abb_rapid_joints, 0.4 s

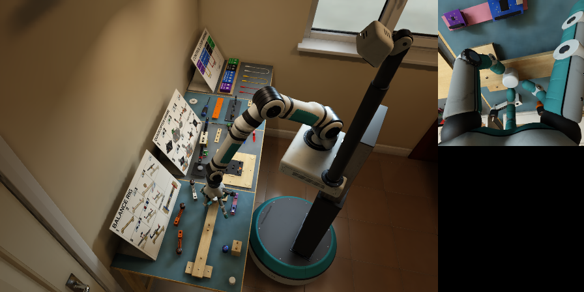R joints -48 51 103 0 26 5, 404 383 39, 0 0 -100, 73 69 0, 43, tips 0 -30 133, 111 -36 131, 17 24 133, -17 24 132, -110 -36 132. Torso joints 780. Base. Camera -18 1058 1378, 33 -56 -76, -86 -52 1
MoveAbsJ [-48.1,51.2,102.7,-0.4,26.0,4.9], vmax, fine, tool0;
g_MoveTo 43.1;
Set_thumb [0.0,-29.9,132.6];
Set_index [111.4,-35.9,130.6];
Set_middle [17.3,23.8,132.9];
Set_ring [-17.1,23.9,132.1];
Set_little [-110.3,-35.7,131.6];
Set_torso [780.0];
Set_base [0.0,0.0,0.0];

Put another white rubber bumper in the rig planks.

MoveAbsJ [-49.1,45.8,104.9,-0.4,29.2,4.9], vmax, fine, tool0;
g_MoveTo 43.7;
Set_thumb [0.0,-29.7,132.4];
Set_index [113.4,-37.0,128.6];
Set_middle [17.7,24.4,132.3];
Set_ring [-17.1,24.0,132.0];
Set_little [-114.0,-36.9,127.8];
